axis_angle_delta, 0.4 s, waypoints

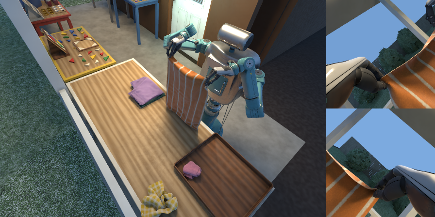R 506 -155 1351, 59 9 -80, 79 12 60, 0, tips 15 37 125, 22 52 126, 3 51 125. L 502 168 1352, 57 -17 -80, -77 23 -60, 0, tips 12 -39 125, 21 -48 125, 9 -51 127. Base. Camera 1136 568 1970, -41 -49 -77, -80 60 4

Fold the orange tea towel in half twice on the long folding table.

right position: 5.8 -0.1 -3.9; rotation: 0.17 -0.99 0.01 5.4; thumb: 0.3 3.1 -1.4; index: -0.3 -2.1 -1.0; middle: 0.2 -0.9 -0.4
left position: 5.9 -0.2 -3.6; rotation: -0.33 -0.94 -0.01 5.2; gripper: 0.0; thumb: 0.6 -2.9 -1.3; index: -0.3 1.6 -0.7; middle: -0.4 1.3 -0.7
base: 0.0 0.0 0.0
